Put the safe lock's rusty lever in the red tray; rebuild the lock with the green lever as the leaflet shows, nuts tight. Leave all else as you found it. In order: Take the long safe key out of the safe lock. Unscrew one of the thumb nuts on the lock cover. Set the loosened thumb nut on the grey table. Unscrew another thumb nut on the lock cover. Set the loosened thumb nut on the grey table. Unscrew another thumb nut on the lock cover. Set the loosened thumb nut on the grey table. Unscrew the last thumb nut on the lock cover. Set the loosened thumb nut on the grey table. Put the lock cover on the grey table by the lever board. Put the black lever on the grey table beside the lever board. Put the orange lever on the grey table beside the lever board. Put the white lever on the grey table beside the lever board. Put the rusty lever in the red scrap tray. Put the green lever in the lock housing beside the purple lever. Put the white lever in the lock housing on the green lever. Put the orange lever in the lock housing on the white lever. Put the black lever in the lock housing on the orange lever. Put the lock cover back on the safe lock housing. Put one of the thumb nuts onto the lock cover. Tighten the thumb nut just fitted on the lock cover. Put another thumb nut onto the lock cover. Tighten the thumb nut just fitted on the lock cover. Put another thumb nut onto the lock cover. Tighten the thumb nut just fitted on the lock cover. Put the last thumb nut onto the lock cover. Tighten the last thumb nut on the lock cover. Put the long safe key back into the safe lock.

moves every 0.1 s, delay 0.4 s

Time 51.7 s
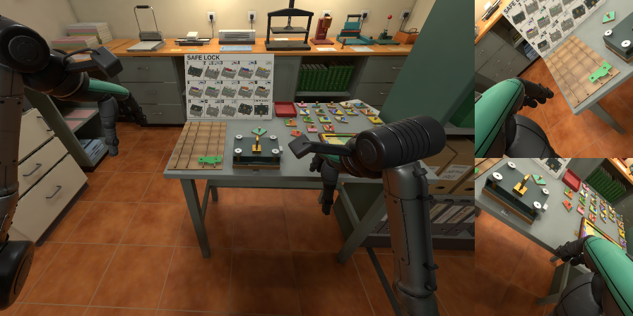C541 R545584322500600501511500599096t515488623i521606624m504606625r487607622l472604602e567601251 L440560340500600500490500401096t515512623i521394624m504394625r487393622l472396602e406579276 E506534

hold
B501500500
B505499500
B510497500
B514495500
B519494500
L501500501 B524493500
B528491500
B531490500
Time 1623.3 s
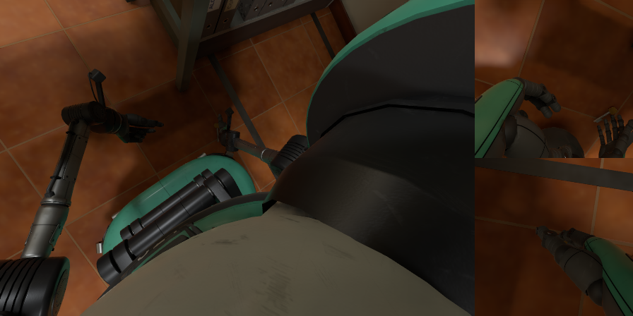C570 R543719297436574519576557530027t569588587i531625612m506634618r479627613l455606598e567591254 L490673285591542505542409503046t515484624i524423625m507423625r490460566l479461559e454591206 E460562

Rt496510491i496510492m499511492r502509494l501506496
Rt489512491i496510492m499512490r503511492l503511492
Rt490509493i497509492m499510491r503510491l504510492
Rt492506496i499507493m500507492r501507493l504509493
Rm500505494r500507493l502506494
hold
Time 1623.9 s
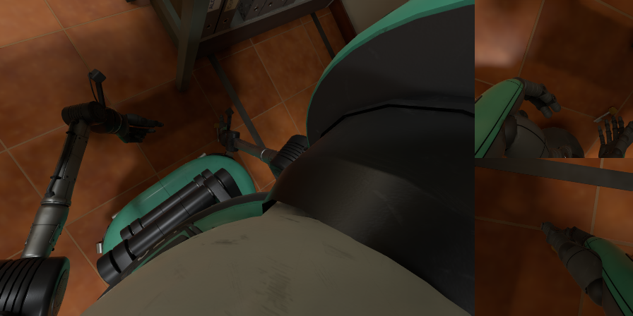C570 R543719296436575519576557530028t564598578i528636604m505645611r481635607l456613594e567591254 L490673285591542505542409503046t515484624i524423625m507423625r490460566l479461559e454591206 E460562

R500499500499500501500i500501499l500502498
R498497501496500502500l500502497
R496496500493499503500
R490496499492498505500e518493531
R494497497493499504500e513492539
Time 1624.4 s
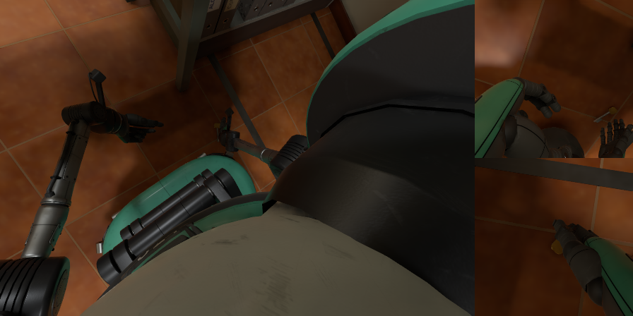C570 R543719296436574519576558530029t556604574i527643597m505653602r482645598l460621588e568591254 L490673285591542505542409503046t515484624i524423625m507423625r490460566l479461559e454591206 E460562

R498498496493500502500e508491543
R501499496493499502500e501491543
R503499497493499502500e495491542
R505497499491499503500e491490541
R503496500488499504500e490490534
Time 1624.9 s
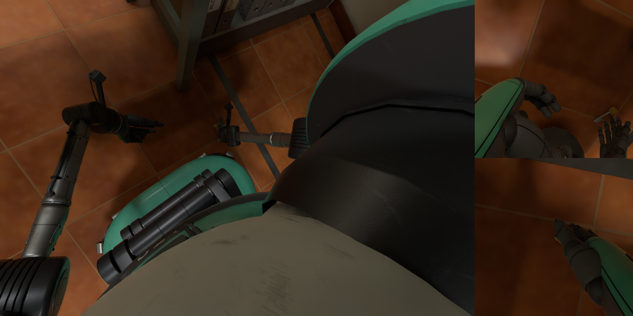C570 R539718295431572510572565523029t556604574i527644597m505653602r482645598l460621588e576588270 L490673285591542505542409503046t515484624i524423625m507423625r490460566l479461559e454591206 E460562

R500497500487499504500
R498499499489499503500
R497502499
R498504500
R498504498
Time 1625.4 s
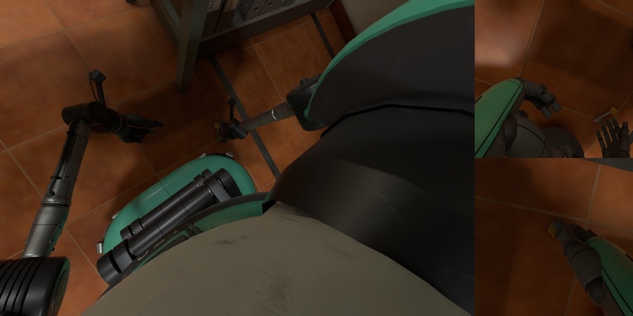C570 R540716294428569499568572514029t556604574i527644597m505653602r482645598l460621588e573584285 L490673285591542505542409503046t515484624i524423625m507423625r490460566l479461559e454591206 E460562

R497502497
R493500494500499500500
R492499491500498500500
R491499490500498500500
R491500491500498500500m499500501
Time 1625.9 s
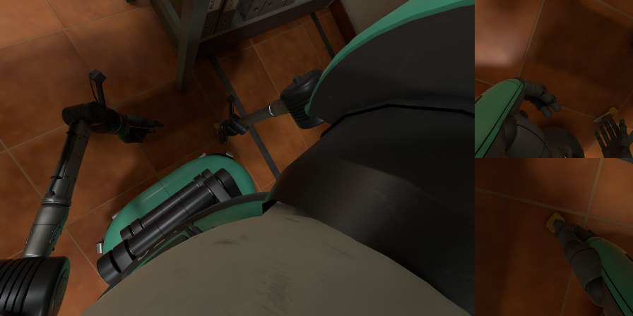C570 R539718293426567493567574509029t556604574i527644597m505653602r482645598l460621588e569584286 L490673285591542505542409503046t515484624i524423625m507423625r490460566l479461559e454591206 E460562

R490500492500497500500e491501504
R489500493500497500500m499500501e489501504
R487500493500498501500m499501499e489501503
R487500494500498501500m499499501e490501502
R487500496500498500500m499498502e490501503
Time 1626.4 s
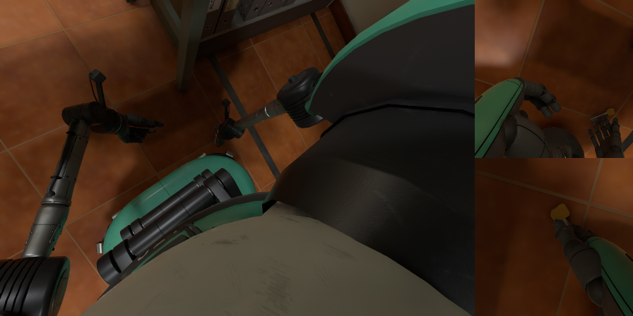C570 R535718288427568490567574512030t556604574i527644597m505655601r482645598l460621588e567584288 L490673285591542505542409503046t515484624i524423625m507423625r490460566l479461559e454591206 E460562

R486500497500498500500m499498502e490501502
R486499499500497501500e490501502
R488499499m500497502e490500502
R488499501500498501500m501496503e489500502
R490500501500498500500m501497503
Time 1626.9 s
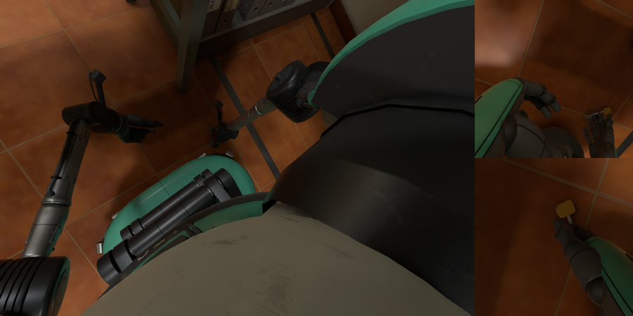C570 R528718286428568488566573515030t556604574i527644597m504655600r482645598l460621588e561585290 L490673285591542505542409503046t515484624i524423625m507423625r490460566l479461559e454591206 E460562

hold
R499500501
Rm500499502
hold
Rm501500500
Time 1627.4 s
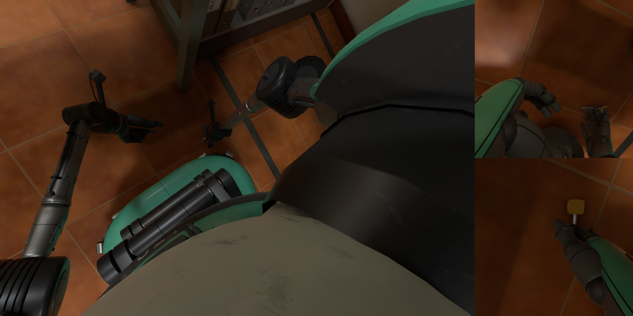C570 R523718286428568485565574517029t556604574i527644597m504652603r482645598l460621588e555585291 L490673285591542505542409503046t515484624i524423625m507423625r490460566l479461559e454591206 E460562

Rm501502498
R500498499m501503497
R501495499
R501492499
R501490499m500499500
R500489499
R500488500
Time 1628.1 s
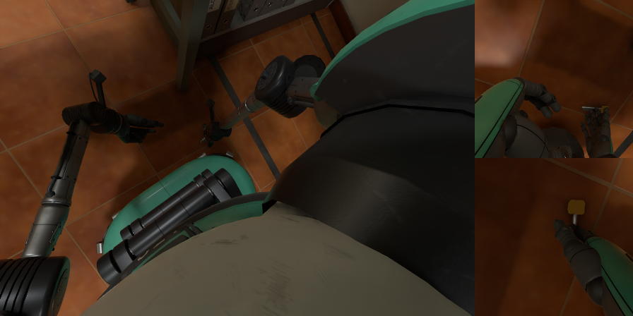C570 R523717286428568485565574517030t556604574i527644597m505654602r482645598l460621588e555584292 L490673285591542505542409503046t515484624i524423625m507423625r490460566l479461559e454591206 E460562

R500491500
hold
hold
hold
R500499500500500501500
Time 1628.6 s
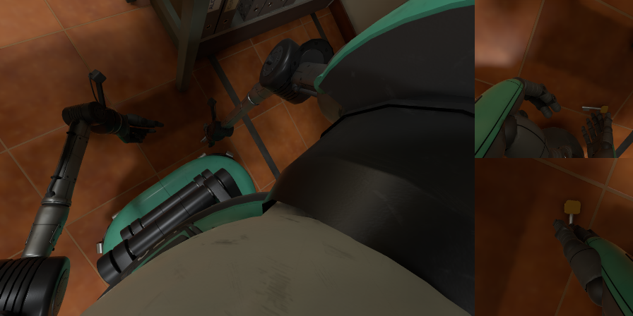C570 R523712286428568485565574518029t556604574i527644597m505653601r482645598l460621588e556580299 L490673285591542505542409503046t515484624i524423625m507423625r490460566l479461559e454591206 E460562

R497499499499500502500
R493499498498500503500
R488498498498500504500
R485496498497500506500e503501498
R483495497496499507500e504501498
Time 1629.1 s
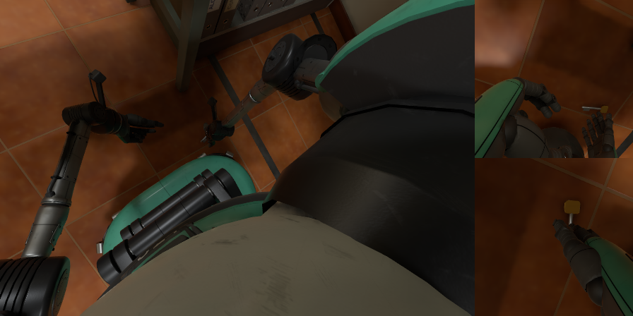C570 R523711285427567484564575517029t556604574i527644597m505653601r482645598l460621588e557580299 L490673285591542505542409503046t515484624i524423625m507423625r490460566l479461559e454591206 E460562

R484495498496499506500e506502496
R485495500496499506500e508502495
R488495502496499505500
R493497505497499503500
R497498509498498501500
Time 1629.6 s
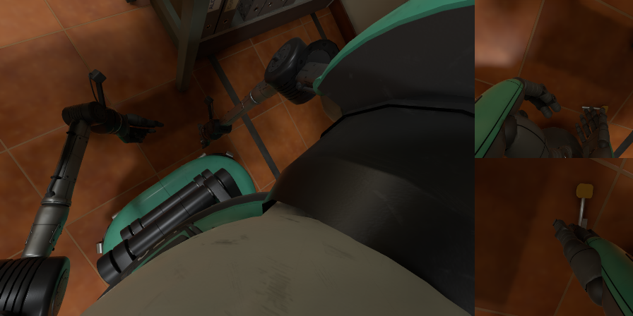C570 R515709284421558480557581513029t556604574i527644597m505653601r482645598l460621588e559581297 L490673285591542505542409503046t515484624i524423625m507423625r490460566l479461559e454591206 E460562

R502499512e510501495
R507500514500499498500e512501494
R513502517502499495500e511501494
R515502519503499494500e509500496
R518503519503500493500e508500496
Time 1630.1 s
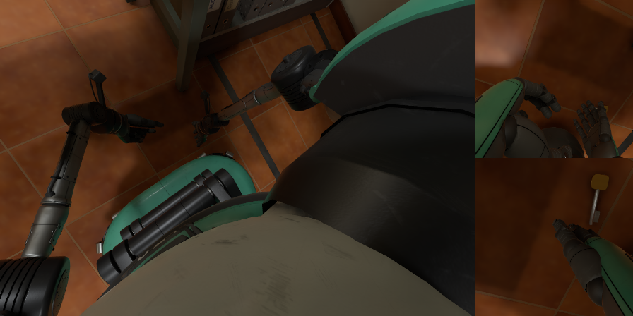C570 R511708287419553475552585510029t556604574i527644597m505653601r482645598l460621588e564581295 L490673285591542505542409503046t515484624i524423625m507423625r490460566l479461559e454591206 E460562

R518503519503501494500e507500496
R516503517504501494500e505500497
R514502514503501495500e504500498
R509501510502500497500e503500499
R506500506501500498500
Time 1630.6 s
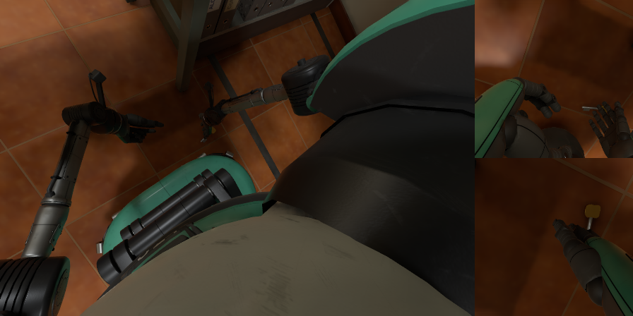C570 R520710297425562478561578513029t556604574i527644597m505653601r482645598l460621588e569582292 L490673285591542505542409503046t515484624i524423625m507423625r490460566l479461559e454591206 E460562

hold
hold
R499500499
hold
hold
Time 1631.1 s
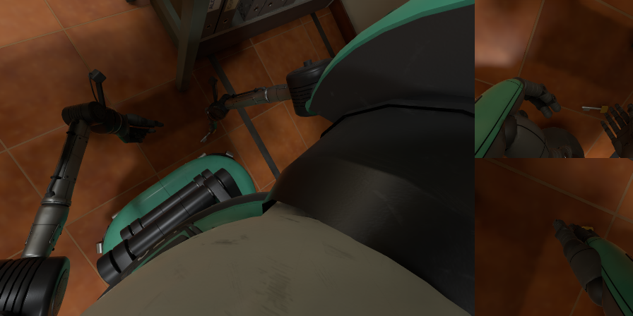C570 R525710302429567480566574515029t556604574i527644597m505653601r482645598l460621588e570581292 L490673285591542505542409503046t515484624i524423625m507423625r490460566l479461559e454591206 E460562

R500505500
R500510500
R500513500
R501512501
R501510501
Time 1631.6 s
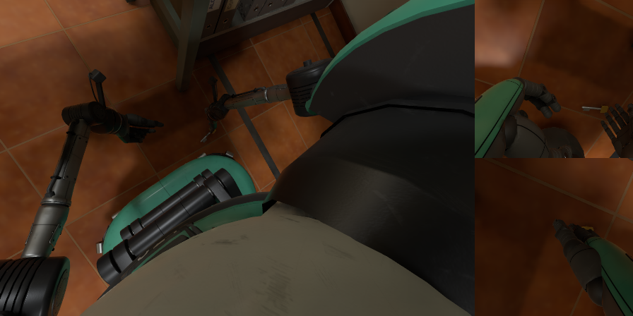C570 R524711301429567480565574515029t556604574i527644597m505653601r482645598l460621588e569582291 L490673285591542505542409503046t515484624i524423625m507423625r490460566l479461559e454591206 E460562

R501508500
R501506498
R502503497
hold
hold
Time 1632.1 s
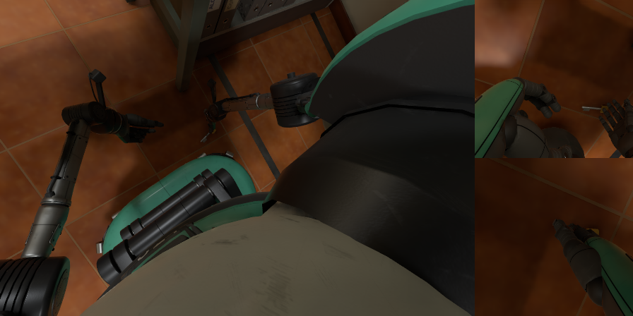C570 R525717301429567480565574515029t556604574i527644597m505653601r482645598l460621588e562587285 L490673285591542505542409503046t515484624i524423625m507423625r490460566l479461559e454591206 E460562

hold
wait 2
R500500499
R502501498
R506501495
R510500493
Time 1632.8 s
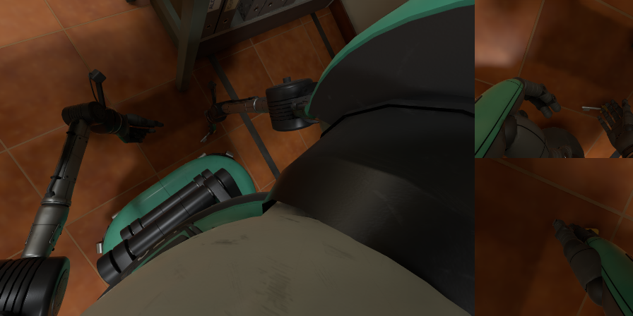C570 R525718301429567480566574515029t556604574i527644597m505653601r482645598l460621588e561587284 L490673285591542505542409503046t515484624i524423625m507423625r490460566l479461559e454591206 E460562

R513500492m499501500
R512500491
R511500491m499500501
R510499490
R509499489m499500500
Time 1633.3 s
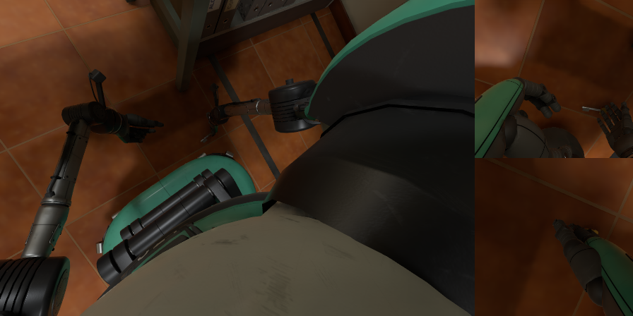C570 R529718298429567480566574515030t556604574i527644597m505653601r482645598l460621588e563587283 L490673285591542505542409503046t515484624i524423625m507423625r490460566l479461559e454591206 E460562

R509499489m500499500
R507499488
R505499487e505497503
R505500487m500500501
R504500488m500499501
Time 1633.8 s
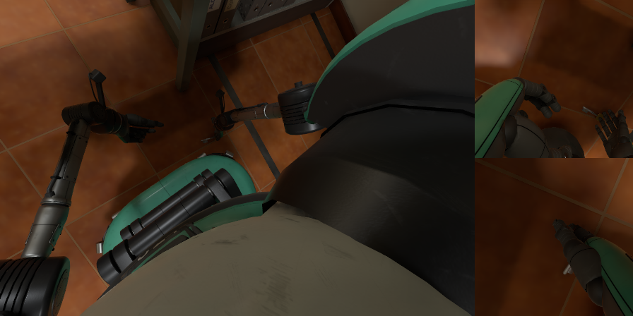C570 R534718293429567480566574516030t556604574i527644597m504653602r482645598l460621588e569586282 L490673285591542505542409503046t515484624i524423625m507423625r490460566l479461559e454591206 E460562

R504500490500500500500m499500500
Rm499501499
hold
hold
hold
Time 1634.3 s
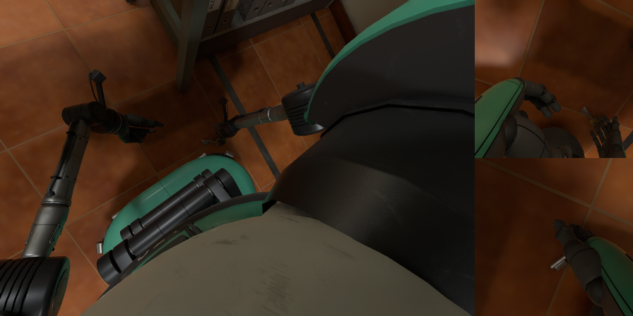C570 R537718287429567480565574516029t556604574i527644597m505652603r482645598l460621588e571586282 L490673285591542505542409503046t515484624i524423625m507423625r490460566l479461559e454591206 E460562

R499497501
R500494502
R501492501
R500491500500499500500e512494504
R499494496500495500500e506496505
R497497492500491501500e500498505
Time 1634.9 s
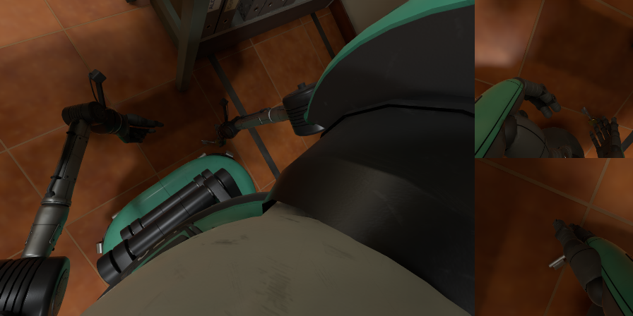C570 R536717287429567480565574515030t556604574i527644597m504654602r482645598l460621587e572585283 L490673285591542505542409503046t515484624i524423625m507423625r490460566l479461559e454591206 E460562

R497499489500488501500
R497500488500486501500
R497500486500485501500
R498499486500484500500
R498499486500483500500
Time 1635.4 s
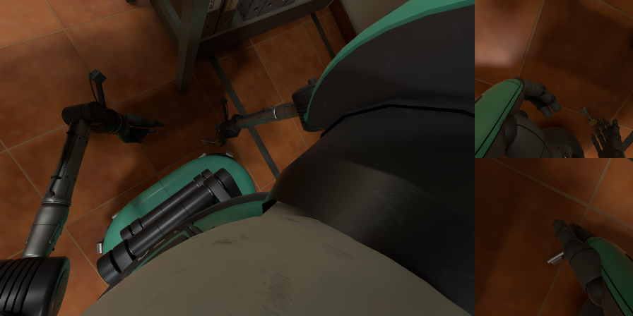C570 R536715285430567474564574521030t556604574i527644597m504654602r482645598l460621587e575583285 L490673285591542505542409503046t515484624i524423625m507423625r490460566l479461559e454591206 E460562

R498500486499483501500
R499500485499483501500
R500499486500482501500
R501499485500482500500
R501500487500482500500
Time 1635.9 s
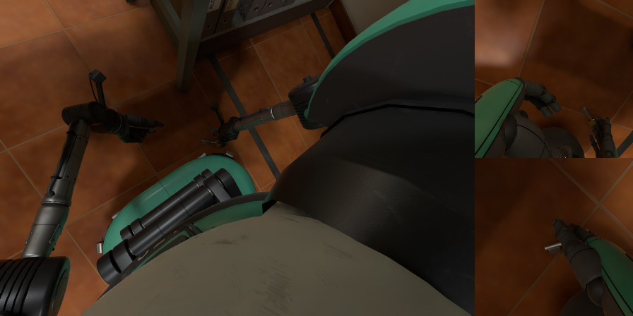C570 R535715277440566455554575538030t556604574i527644597m504654602r482645598l460621587e572583287 L490673285591542505542409503046t515484624i524423625m507423625r490460566l479461559e454591206 E460562

R501500488500483501500
R502500489500484501500
R502500489499485500500
R502499490499485500500
R502499491500487501500
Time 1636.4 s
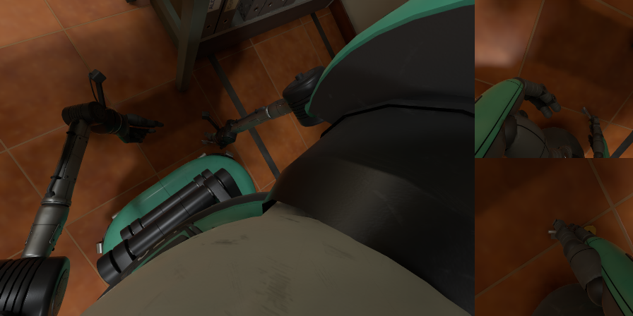C570 R536715268457565438538576553030t556604574i527644597m504654602r482645598l460621587e570583288 L490673285591542505542409503046t515484624i524423625m507423625r490460566l479461559e454591206 E460562

R502500492500489501500
R502503495500493500500
R501506499
R499506501
R499504501e490503499
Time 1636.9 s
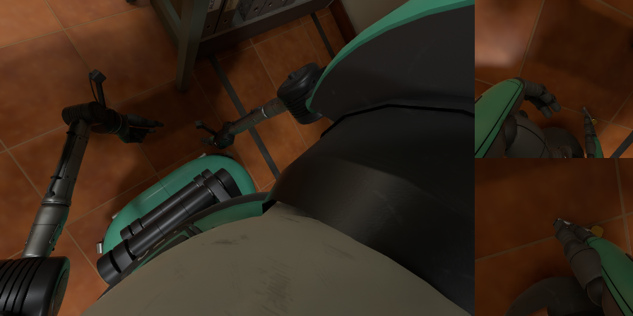C570 R538715263473565428522576561030t556604574i527644597m504654602r482645598l460621587e567584289 L490673285591542505542409503046t515484624i524423625m507423625r490460566l479461559e454591206 E460562

R499502502
R498501503
R496500508500505500500
R493500512501510501500
R492500515501511501500
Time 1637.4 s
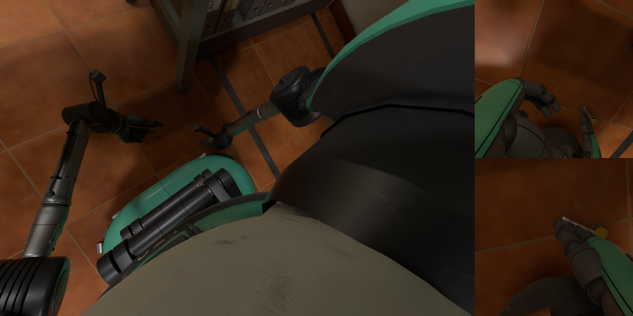C570 R539717262477565427519576562030t556604574i527644597m504654602r482645598l460621587e563585288 L490673285591542505542409503046t515484624i524423625m507423625r490460566l479461559e454591206 E460562

R491500515501511501500
R493500516501512501500
R494500516501512501500
R495500516501511501500m501500500
R495500515501511502500
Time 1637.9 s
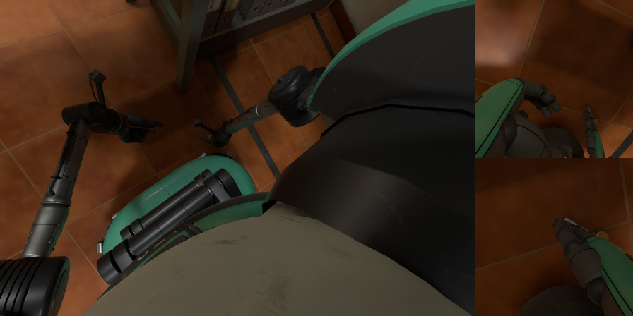C570 R535717268467565431526576559030t556604574i527644597m504653602r482645598l460621587e563585287 L490673285591542505542409503046t515484624i524423625m507423625r490460566l479461559e454591206 E460562

R496500515501512501500
R498499514501511501500
R498499510501507501500m500500499
hold
hold
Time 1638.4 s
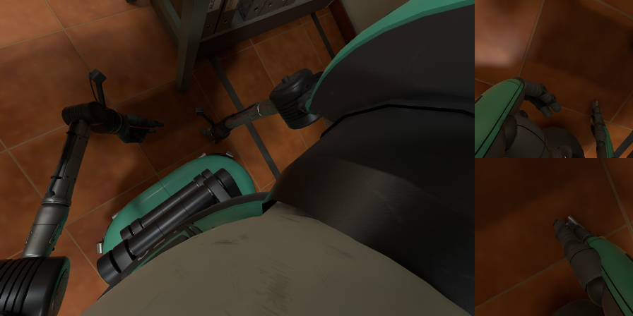C570 R531718276452565441537576553030t556604574i527644597m504653602r482645598l460621587e565586286 L490673285591542505542409503046t515484624i524423625m507423625r490460566l479461559e454591206 E460562

hold
hold
R501501500504502501500
R501502501506504502500e493499506
R501501503507508505500e495500503
R501500505507512506500m500499502
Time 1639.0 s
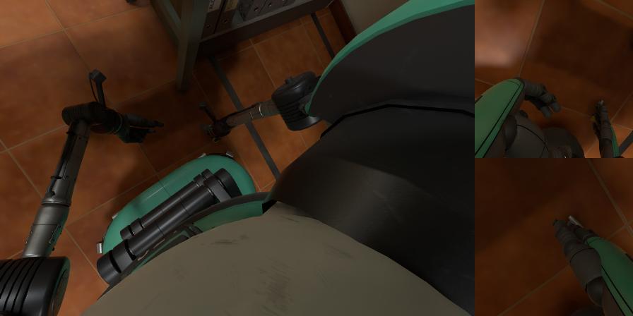C570 R530717280447565446541576551029t556604574i527644597m504653602r482645598l460621587e565586286 L490673285591542505542409503046t515484624i524423625m507423625r490460566l479461559e454591206 E460562

R502500504507512506500
R502500504508511505500
R502500504507511505500m500501499
R502500504505510504500
R501500505504508503500
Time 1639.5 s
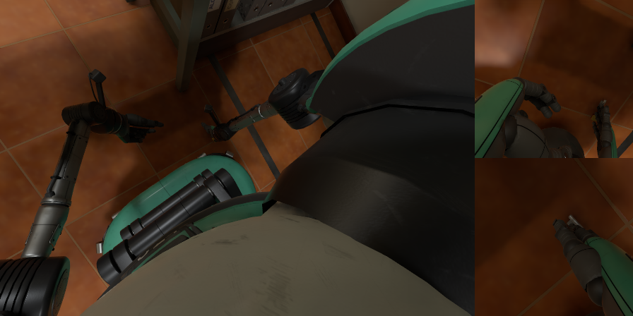C570 R530718282436566461543573553029t556604574i527644597m504653603r482645598l460621587e565586285 L490673285591542505542409503046t515484624i524423625m507423625r490460566l479461559e454591206 E460562

R502500504504506502500
R501500503
hold
R500500500
hold
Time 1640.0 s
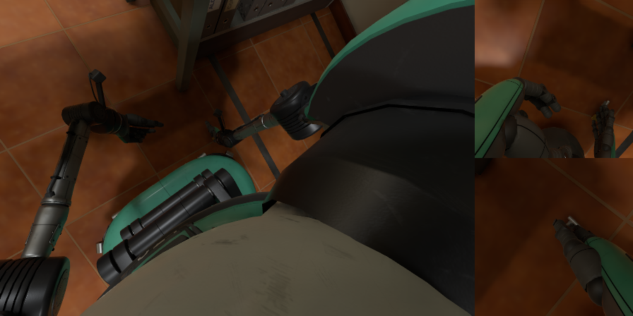C570 R531718285426564479546571553029t556604574i527644597m504653603r482645598l460621587e566588280 L490673285591542505542409503046t515484624i524423625m507423625r490460566l479461559e454591206 E460562

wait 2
R500500500499500500500
hold
R500500501499500499500
R500500501498500499500
R500500501r500500499
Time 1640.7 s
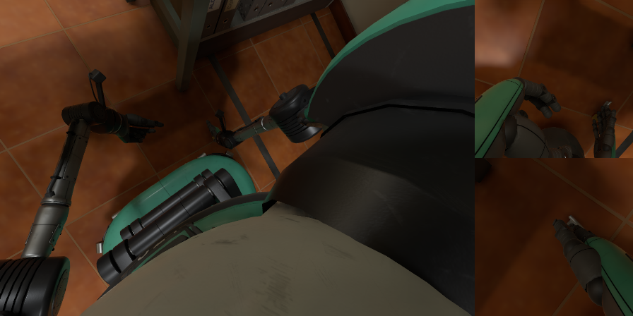C570 R531718285425564481547570553029t556604574i527644597m504653602r482645598l460621587e565588280 L490673285591542505542409503046t515484624i524423625m507423625r490460566l479461559e454591206 E460562

R500500501r500499501
Rm499502497r500501498
Rr500501499
R500501500500500500500m496505495
R499500500500499501500m494509492r497501498
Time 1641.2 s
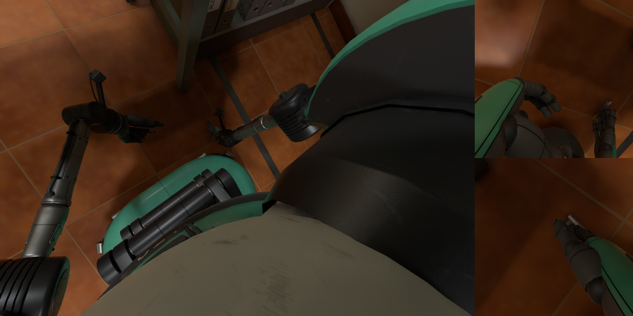C570 R531719286427566480549570552028t556604574i527644597m506651605r482644598l460621587e565588280 L490673285591542505542409503046t515484624i524423625m507423625r490460566l479461559e454591207 E460562

Ri500501499m489516487r497502498
Rm486522484r495504496
R484483500486494521500i498501499m484514487r497501499e547487550
R500499500500500500500i499499501m495502497
Rm500499501r500499501
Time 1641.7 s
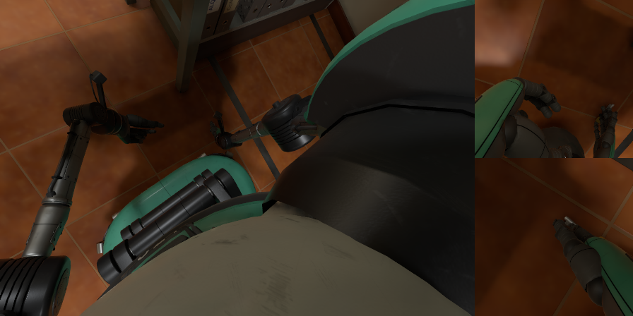C570 R534725287437577491562556554022t556604574i529644596m520637613r487644598l460622587e552593268 L490673287591542506542409502046t515484624i524423625m507423625r490460566l479461559e454592208 E460562

Rm502497503
hold
Rr501500500
hold
hold
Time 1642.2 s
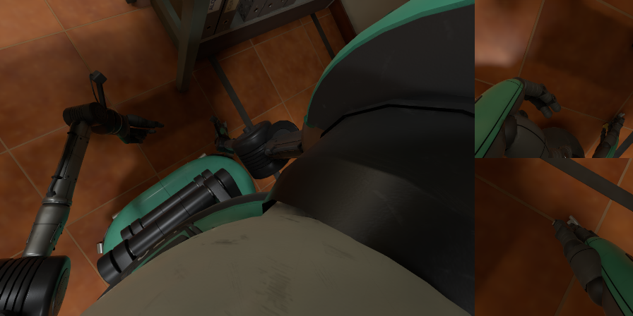C571 R542726289449586499572543555031t556604574i527644597m502656599r482645597l460622587e546593261 L490674285591542505542409503046t515484624i524423625m507423625r490460566l479461559e454591207 E460562

hold
hold
hold
hold
hold
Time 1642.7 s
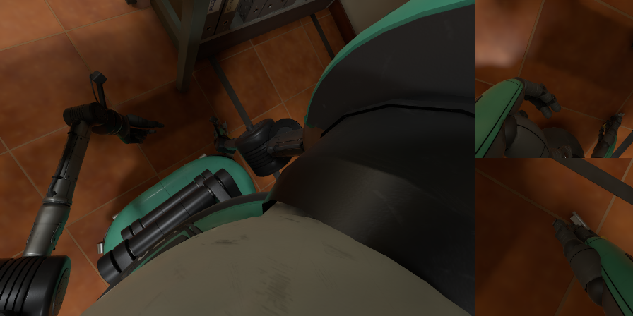C571 R541727289447585498571545555030t556604574i527644597m504653602r483645597l460622587e547593262 L489674285591542505542409503046t515484624i524423625m507423625r490460566l479461559e454591207 E460562

hold
hold
R500499500
R501498500
R500497501e498499497 L500499500
R500500500e500500500
Re500501501 L500500500
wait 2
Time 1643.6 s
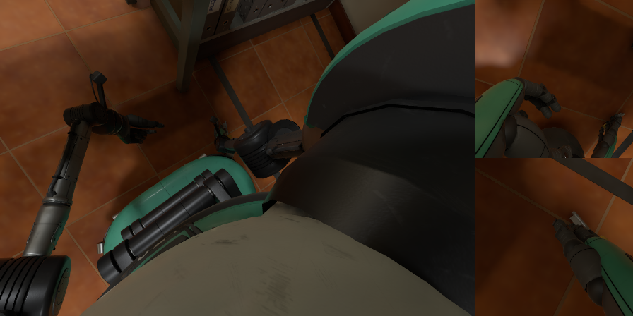C571 R541726288447585497570545555030t556604574i527644597m504653602r483645597l460622587e546593260 L490674285591542505542409503046t515484624i524423625m507423625r490460566l479461559e454591207 E460562

hold
hold
hold
R499500498499497500500
R497500496499493499500
